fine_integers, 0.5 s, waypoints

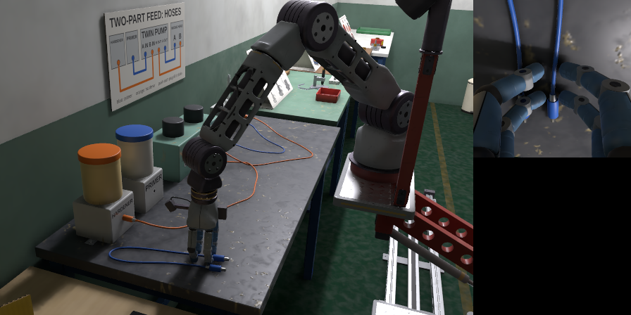R 633 497 16, 0 0 -100, 20 -98 0, 16, tips 18 -16 147, 18 16 147, -18 15 146, -18 -16 147. Base. Camera 281 1323 654, 29 -87 -39, -94 -33 4
63318,49681,1636,31229,3107,18,1559,1836,-1586,14689,1842,1573,14653,-1842,1535,14625,-1842,-1579,14658,0,0,0

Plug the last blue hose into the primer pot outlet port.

63307,49672,1288,31229,3107,17,717,1832,-1042,14659,1842,1073,14645,-1842,1135,14625,-1842,-1145,14633,0,-22,0
